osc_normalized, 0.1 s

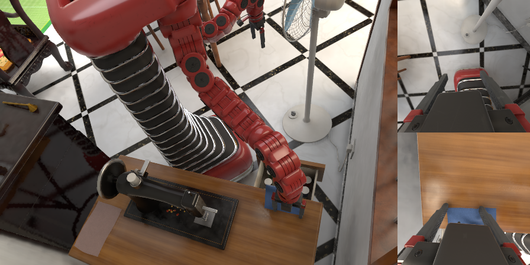R 135 -742 754, -7 -7 -100, -70 72 0, 76. L 500 62 774, 0 0 -100, 0 -100 0, 80. Camera -41 -1014 1811, 3 58 -81, 88 -40 -26

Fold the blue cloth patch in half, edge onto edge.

[-0.004, 0.005, 0.000, 0.003, -0.002, -0.031, -0.91, 0.000, 0.000, 0.000, 0.000, 0.000, 0.000, -1.00]
